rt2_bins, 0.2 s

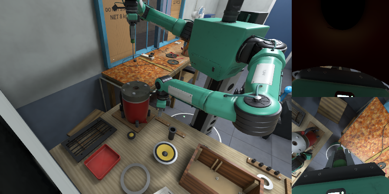R 499 -296 401, 0 0 -100, -26 -97 0, 29. L 486 68 52, 0 0 -100, -63 -78 0, 8. Base. Camera 837 516 602, -39 -69 -61, -88 46 4

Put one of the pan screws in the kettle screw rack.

0 128 128 128 128 128 128 255 128 128 125 128 128 128 254 128 128 128
